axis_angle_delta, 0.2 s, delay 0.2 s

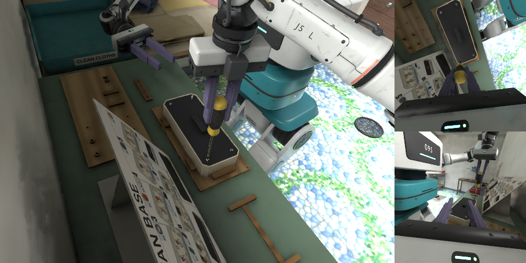R 352 -123 145, -25 97 -7, 97 25 0, 44. L 394 182 208, 0 0 -100, -95 32 0, 29. Base. Camera 672 467 583, -42 -52 -74, -83 55 9

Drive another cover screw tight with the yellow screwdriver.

right position: 0.0 0.0 0.0; gripper: 4.4
left position: 0.0 0.0 -0.4; rotation: 0.00 0.00 -1.00 27.0; gripper: 0.0
